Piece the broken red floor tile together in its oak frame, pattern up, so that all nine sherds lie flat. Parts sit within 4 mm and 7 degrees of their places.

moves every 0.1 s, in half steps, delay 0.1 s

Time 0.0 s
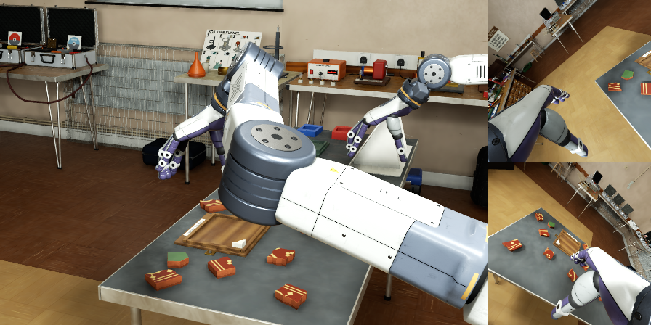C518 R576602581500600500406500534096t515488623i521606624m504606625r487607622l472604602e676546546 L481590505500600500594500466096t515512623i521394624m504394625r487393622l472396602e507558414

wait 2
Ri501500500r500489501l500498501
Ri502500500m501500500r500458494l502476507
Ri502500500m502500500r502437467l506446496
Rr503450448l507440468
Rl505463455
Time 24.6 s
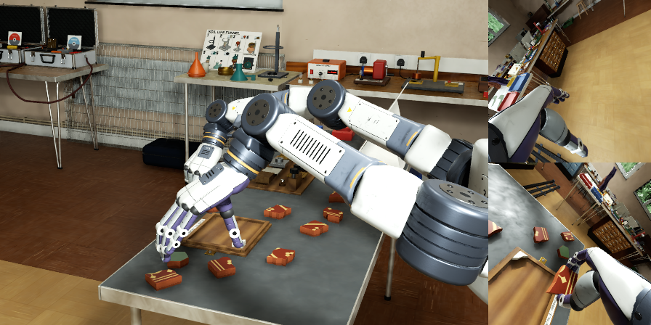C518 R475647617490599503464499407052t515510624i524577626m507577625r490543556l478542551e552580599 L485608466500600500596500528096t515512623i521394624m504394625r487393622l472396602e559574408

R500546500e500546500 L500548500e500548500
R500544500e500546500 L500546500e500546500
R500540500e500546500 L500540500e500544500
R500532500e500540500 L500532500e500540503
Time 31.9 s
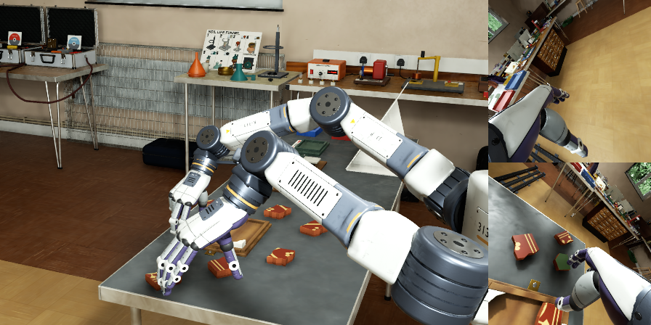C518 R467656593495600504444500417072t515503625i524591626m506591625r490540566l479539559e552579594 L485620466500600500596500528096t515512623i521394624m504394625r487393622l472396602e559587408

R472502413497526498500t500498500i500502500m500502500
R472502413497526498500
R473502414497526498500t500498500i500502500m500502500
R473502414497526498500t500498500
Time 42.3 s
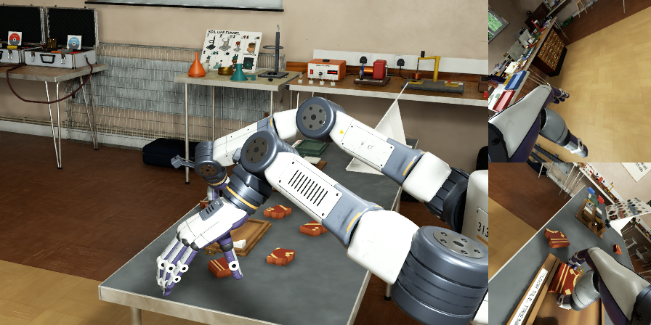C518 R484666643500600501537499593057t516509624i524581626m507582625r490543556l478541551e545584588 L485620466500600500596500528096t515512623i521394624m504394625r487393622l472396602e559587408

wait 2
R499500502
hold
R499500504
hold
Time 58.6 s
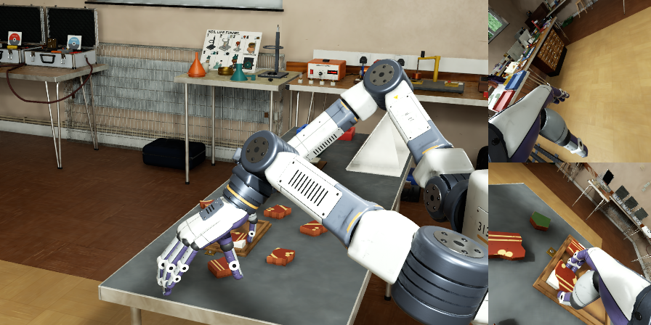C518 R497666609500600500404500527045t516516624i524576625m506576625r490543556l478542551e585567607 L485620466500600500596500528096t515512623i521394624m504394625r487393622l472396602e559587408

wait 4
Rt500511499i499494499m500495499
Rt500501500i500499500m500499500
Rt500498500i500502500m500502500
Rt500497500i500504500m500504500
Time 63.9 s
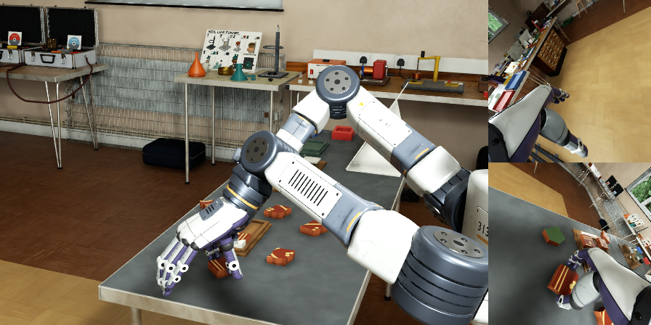C518 R489669575507600505449500586059t515511625i524586625m506585625r490541565l478539558e552568586 L485620466500600500596500528096t515512623i521394624m504394625r487393622l472396602e559587408

Rt500494499m500503500
hold
Rt500499500
hold
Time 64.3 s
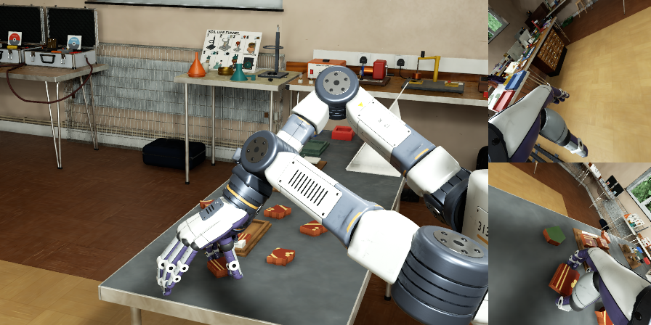C518 R489669575507600505449500586068t515505625i524588625m506588625r490540566l478539559e552568586 L485620466500600500596500528096t515512623i521394624m504394625r487393622l472396602e559587408

hold
Rt500505500i500495500m500495500
Rt500504500
Rt500504500i500495500m500495500
Rt500504500i500495500m500495500
Rt500504500i500495500m500495500
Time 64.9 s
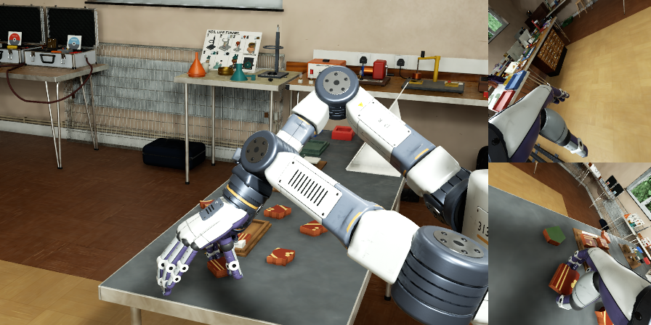C518 R489669575507600505449500586056t515510625i524581626m506582625r490540566l478539559e552568586 L485620466500600500596500528096t515512623i521394624m504394625r487393622l472396602e559587408

Rt500499500i500495500m500498500
Rt500504500i500498500m500498500r500500499
Rt501514499i499496500m500495499r500500497l501500498
Rt501523497i499492499m500491498
Rt501523497i499491499m500490498r500500497l501501497
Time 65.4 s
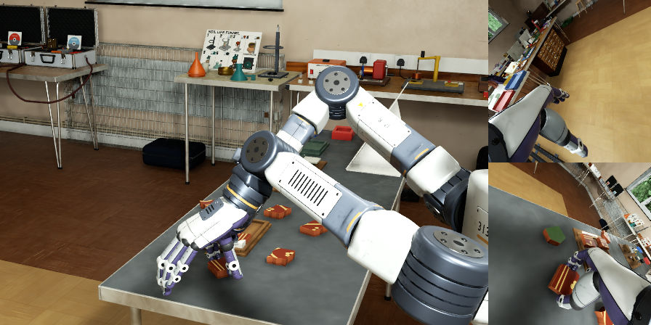C518 R489669575507600505449500586054t515511625i523580626m507580625r490540564l479539558e552568586 L485620466500600500596500528096t515512623i521394624m504394625r487393622l472396602e559587408

Rt501523496i499487498m499488497r500500497
R500498500r500500497l500500498
R500488500r500500497l500500498
R502474501r500500497l500500498
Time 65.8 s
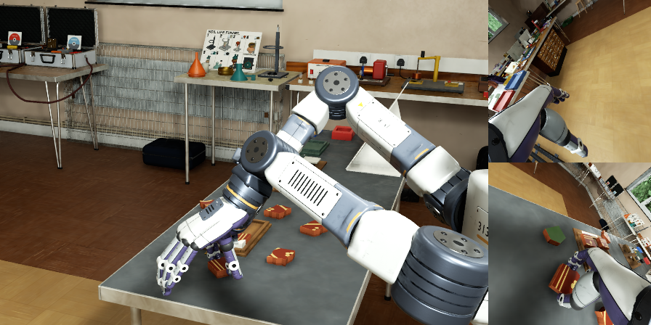C518 R489668575507600505449500586053t515512624i523580625m506580625r490540561l479540555e552567586 L485620466500600500596500528096t515512623i521394624m504394625r487393622l472396602e559587408

R502452501500496500500
R503436507500492500500r500501497l500501498
R506442516500482500500
R510464527500472500500
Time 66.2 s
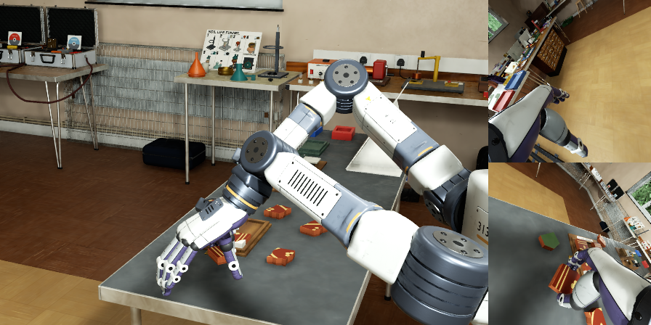C518 R489657576507600505444499583053t515512624i523579625m506580625r490541557l479541553e559564590 L485620466500600500596500528096t515512623i521394624m504394625r487393622l472396602e559587408

R511482533500464500500r499501499l500501498
R509492536500464500500
R510496534500464500500e553512543
R511498533500464500500i500488498r500501499
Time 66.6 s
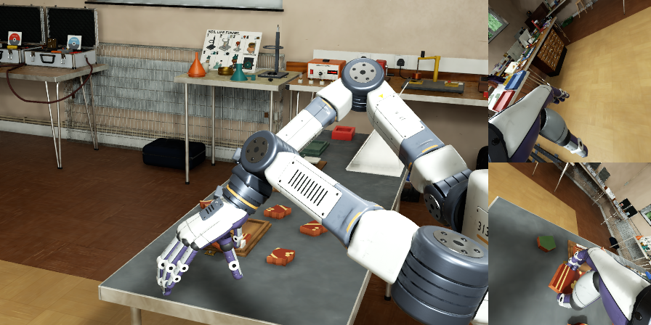C518 R491655583505600506425500567053t515512624i523579625m506580625r490542556l478542551e571566600 L485620466500600500596500528096t515512623i521394624m504394625r487393622l472396602e559587408

R512500531500464500500
R511502533500464500500
R510500534500464500500
R508498533502464501500
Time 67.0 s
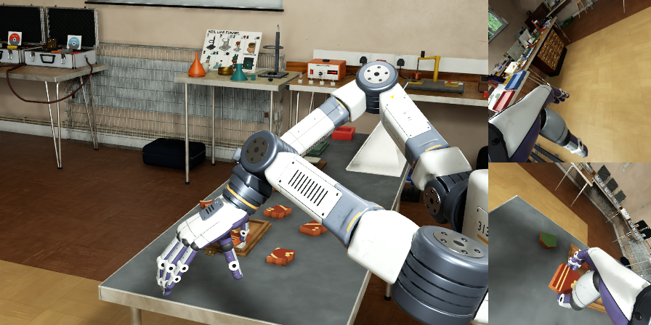C518 R493655590504600507411500545053t515512624i523579625m506580625r490543556l478542551e581568606 L485620466500600500596500528096t515512623i521394624m504394625r487393622l472396602e559587408

R509498531500464500500
R511500533500462500500e535486503
R510500534500464500500
R510500534500464500500
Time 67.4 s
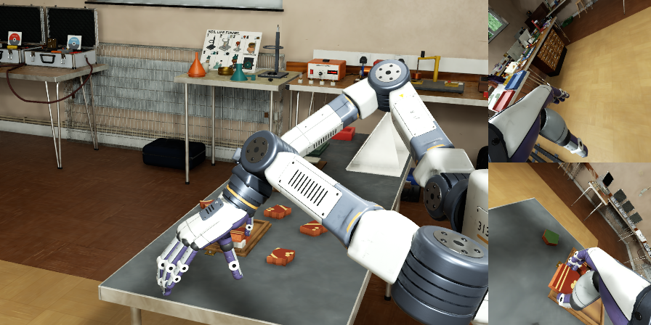C518 R495656596502600508402500521053t515512624i523579625m506580625r490543556l478542551e588566607 L485620466500600500596500528096t515512623i521394624m504394625r487393622l472396602e559587408

R511498533500464500500
R511498535500464500500
R510498534500464500500
R510500534500464500500
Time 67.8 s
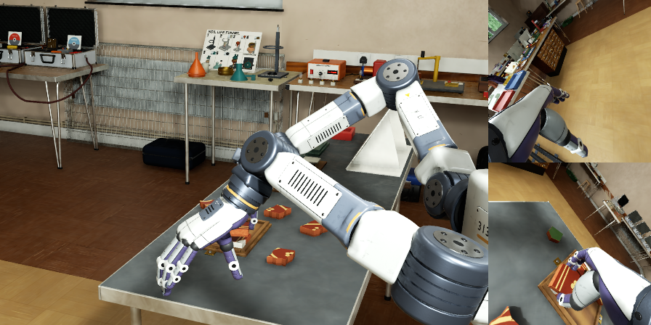C518 R497655603500600508400500496053t515512624i523579625m506580625r490543556l478542551e594569610 L485620466500600500596500528096t515512623i521394624m504394625r487393622l472396602e559587408

R510500534500462500500
R510500534500462500500
R509500531500462500500
R509500531500462500500
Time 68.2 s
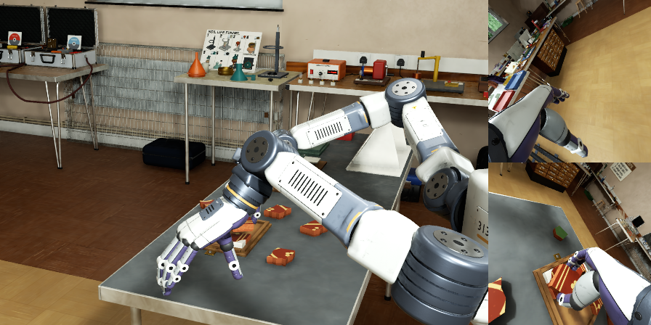C518 R499655610497600507404500471052t515512624i523579625m506580625r490543556l478542551e601582617 L485620466500600500596500528096t515512623i521394624m504394625r487393622l472396602e559587408

R508500533502462501500
R510500534503462500500
R511500533501462498500
R511500533500464500500
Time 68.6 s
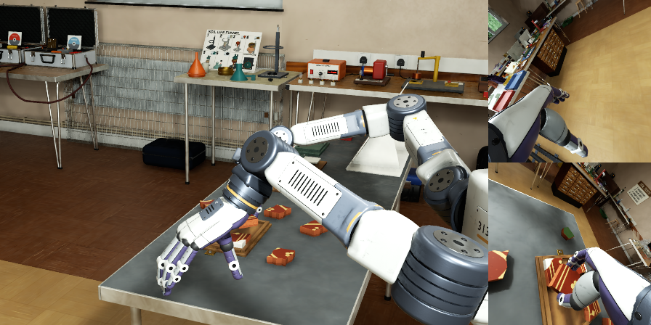C518 R501655616496600507415500447052t515512624i524579625m506580625r490543556l478542551e601591620 L485620466500600500596500528096t515512623i521394624m504394625r487393622l472396602e559587408

R510502534500464500500
R510502534500464500500
R510500534500462500500
R510500534500464500500
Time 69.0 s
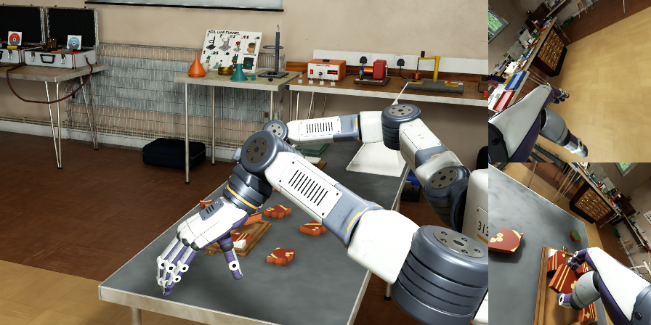C518 R503656623493600505431499427052t515512624i524579625m506580625r490543556l478542551e598597620 L485620466500600500596500528096t515512623i521394624m504394625r487393622l472396602e559587408

R510500534501464498500
R508500533501464498500
R508502533501464498500
R508502533500464500500
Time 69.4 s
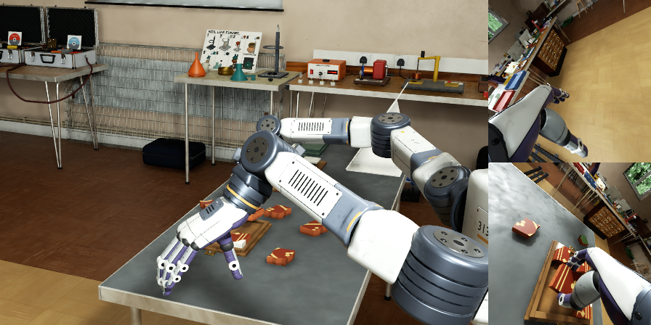C518 R505656630493600504452500412052t515512624i524579625m506579625r490543556l478542551e591602620 L485620466500600500596500528096t515512623i521394624m504394625r487393622l472396602e559587408

R509504531500466500500
R508508526500470500500
R506516516501482498500
R504520508501492498500
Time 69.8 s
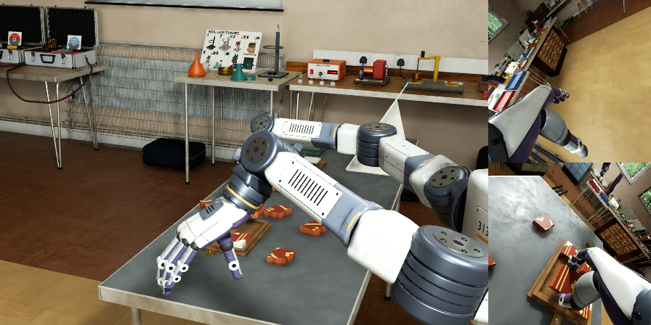C518 R506658635492600502470499404052t515512624i524579625m506579625r490543556l478542551e583607618 L485620466500600500596500528096t515512623i521394624m504394625r487393622l472396602e559587408

R502514501
hold
R500500500
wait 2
R500502500
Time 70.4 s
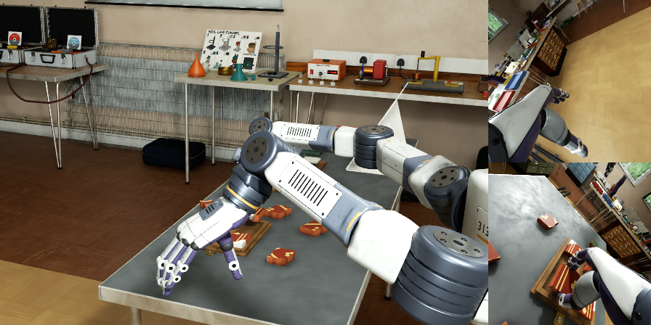C518 R507660636492600502471500404052t515512624i524579625m506579625r490543556l478542551e582608618 L485620466500600500596500528096t515512623i521394624m504394625r487393622l472396602e559587408

R500504500
R498508499
R500510497
R501512498
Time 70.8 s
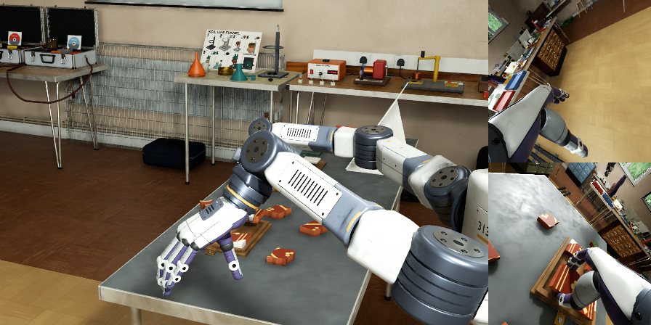C518 R506661635492600502471500404052t515512624i524579625m506579625r490543556l478542551e582608618 L485620466500600500596500528096t515512623i521394624m504394625r487393622l472396602e559587408

R500512500
R500510500
R498512499
R500510500
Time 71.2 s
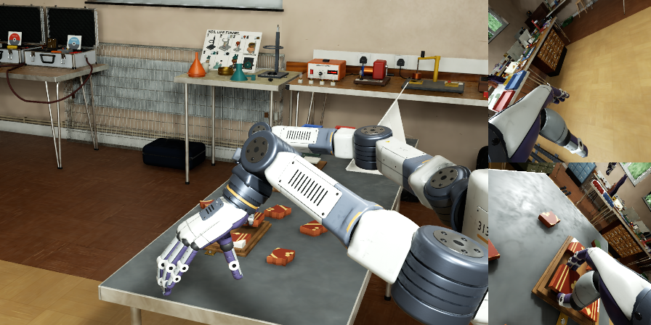C518 R506664635492600502471500404052t515512624i524579625m506579625r490543556l478542551e582608618 L485620466500600500596500528096t515512623i521394624m504394625r487393622l472396602e559587408

R500510500
R500510500
R500508500
R500504500
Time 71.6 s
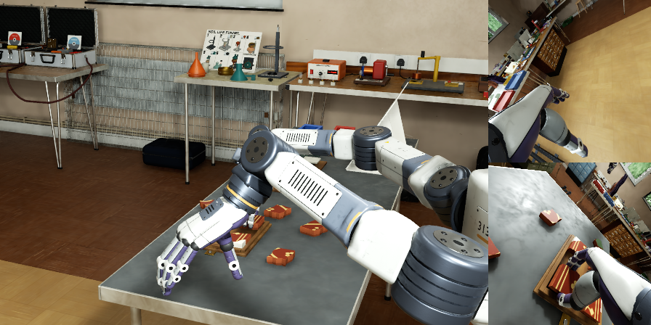C518 R506666635492600502471500404052t515512624i524579625m506579625r490543556l478542551e581609618 L485620466500600500596500528096t515512623i521394624m504394625r487393622l472396602e559587408

hold
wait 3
R503500500
R504500501
R506500502
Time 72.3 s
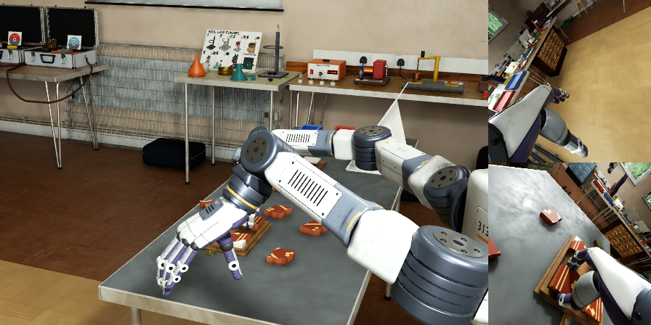C518 R507666635492600502471500404052t515512624i524579625m506579625r490543556l478542551e582608618 L485620466500600500596500528096t515512623i521394624m504394625r487393622l472396602e559587408

R503500502
hold
R500502500
hold
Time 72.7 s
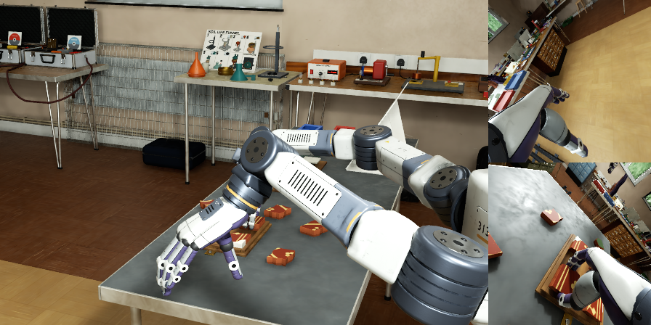C518 R507666636492600502471500404052t515512624i523579625m506579625r490543556l478542551e582608618 L485620466500600500596500528096t515512623i521394624m504394625r487393622l472396602e559587408

R502502501
hold
R500500500
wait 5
Rt501521497i500490499m499490498
Rt500509499i500495499m500495499
Rt500499500i500501500m500501500
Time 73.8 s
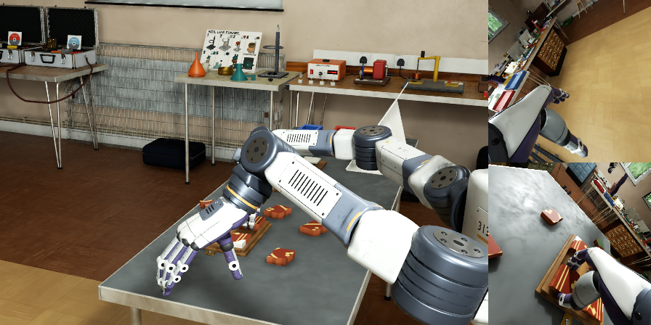C518 R507666636492600502471500404053t515512624i524580625m506580625r490543556l478542551e582608618 L485620466500600500596500528096t515512623i521394624m504394625r487393622l472396602e559587408

R502500501t500498500i500502500m500502500
Rt501500500i500501500m500501500
Rt500499500i500502500m500502500
Rt500498500i500502500m500502500
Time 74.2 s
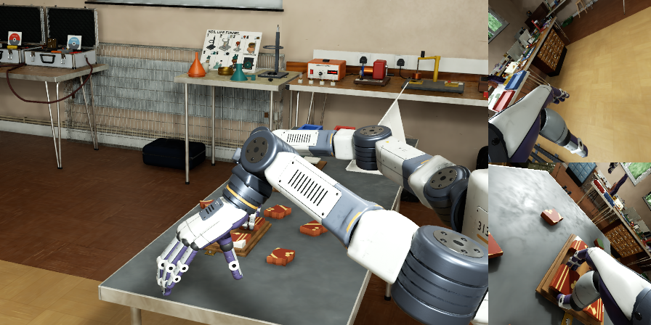C518 R507666636492600502471500404059t515509624i524583625m506583625r490543556l478542551e582608618 L485620466500600500596500528096t515512623i521394624m504394625r487393622l472396602e559587408

Ri500502500m500502500
Rt500498500i500502500m500503500r500499502l500499501
Rt500497500i500504500m500505500r500499504l500499503
Ri500504500m500504500l501498506
Rr500499506
Rl500500502
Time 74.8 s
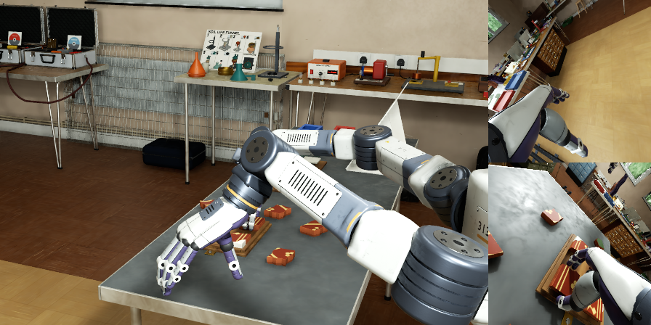C518 R507666636492600502471500404067t515506624i524587625m506588625r490541560l479540555e582608618 L485620466500600500596500528096t515512623i521394624m504394625r487393622l472396602e559587408

R500496500r500501503l500500502
R500490500r500500502
R500480500r500500502
R498470499l500500502
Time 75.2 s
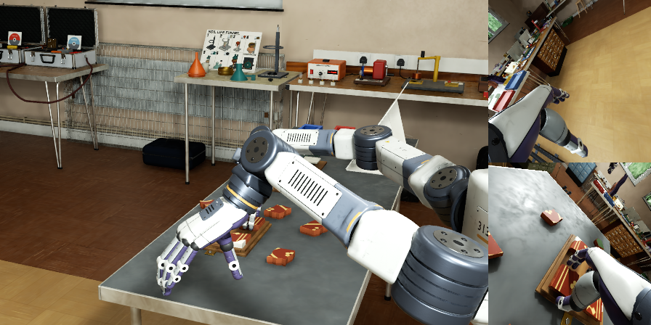C518 R507665636492600502471500404067t515505624i524588625m506588625r490541564l479539558e582608618 L485620466500600500596500528096t515512623i521394624m504394625r487393622l472396602e559587408

R498472499r500499501
hold
hold
hold
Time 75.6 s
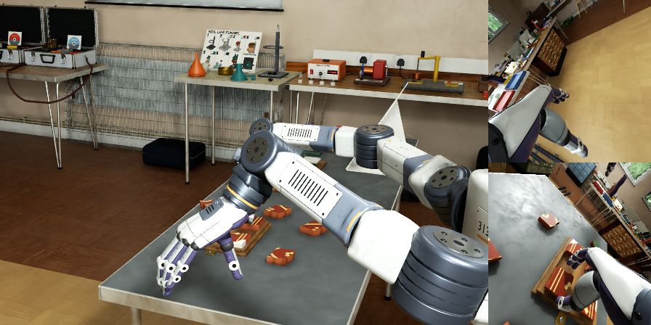C518 R507661636492600502471500404067t515505624i524588625m506588625r490540566l478539559e583608618 L485620466500600500596500528096t515512623i521394624m504394625r487393622l472396602e559587408

R500490500
R504478501t500499500i500501500m500501500
R527472500500506500500
R553476499500512500500t500498500i500502500m500502500
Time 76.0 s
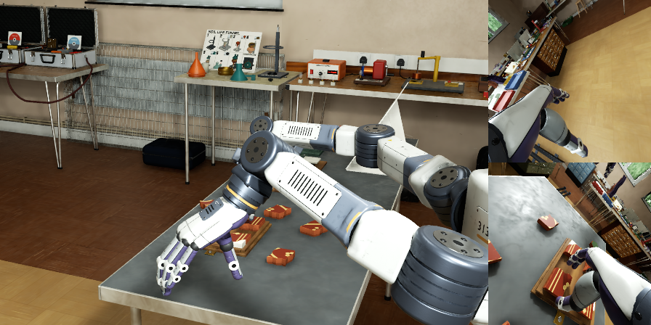C518 R509658636492600502470500405068t515505624i524588625m506589625r490540566l478539559e585606619 L485620466500600500596500528096t515512623i521394624m504394625r487393622l472396602e559587408

R578486497500518500500
R592496495498522499500t500497500i500503500m500503500
R597504496498524499500t500498500i500502500
R597504496498522499500t500497500i500503500m500503500e608468494
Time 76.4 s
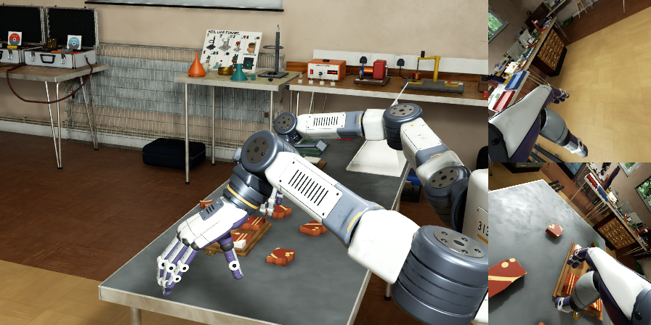C518 R526656635493600504457500410074t515502624i524591625m507591625r490540566l478539559e606592620 L485620466500600500596500528096t515512623i521394624m504394625r487393622l472396602e559587408

R597504496498522499500e610492491
R594504496497522498500t500498500i500502500m500502500e605502487
R586512498497520498500
R570518499498516499500
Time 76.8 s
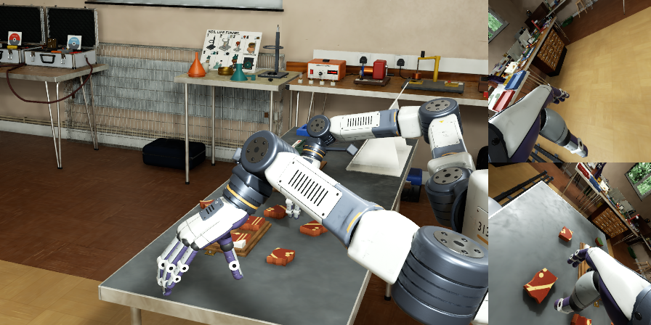C518 R545657634495600503443500418078t515500624i524594625m507594625r490540566l478539559e627591618 L485619466500600500596500528096t515512623i521394624m504394625r487393622l472396602e559587408

R541526498500510497500
R514526501
R502520501
hold
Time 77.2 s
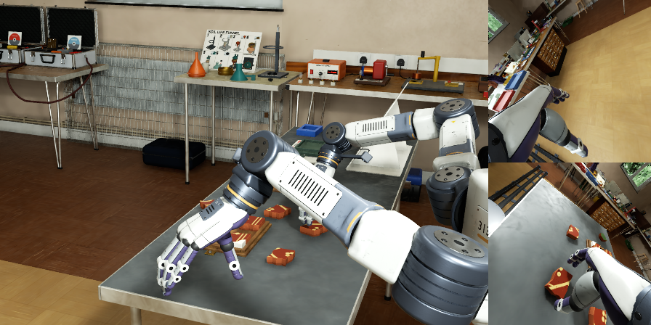C518 R550662634496600503440500420079t515500624i524594625m507594625r490540566l478539559e631591616 L485620466500600500596500528096t515512623i521394624m504394625r487393622l472396602e559587408

hold
hold
R498506499t500501500i500499500m500499500
R497514500
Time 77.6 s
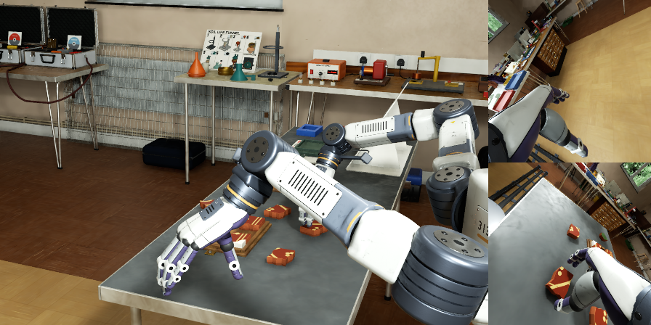C518 R550663634496600503440500420079t515500624i524593625m507594625r490540566l478539559e631591616 L485620466500600500596500528096t515512623i521394624m504394625r487393622l472396602e559587408

R497522500t500507500i500496500m500497500
R497526500t500503500i500497500m500497500
R496524499t500507500i500496500m500496500
R496518499t500499500i500499500m500499500
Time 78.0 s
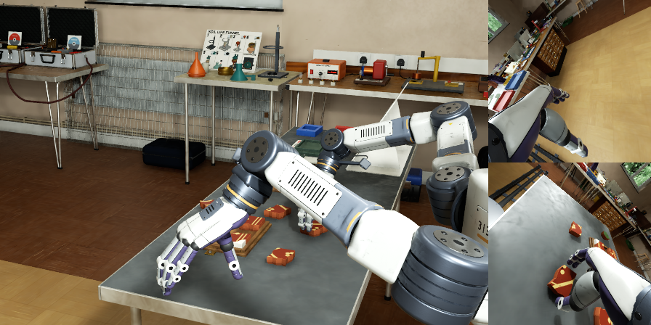C518 R549667634496600503440500420070t515505624i524590625m507590625r490540566l478539559e630593617 L485620466500600500596500528096t515512623i521394624m504394625r487393622l472396602e559587408

R498510499
Ri500501500
Rt500499500
hold
hold
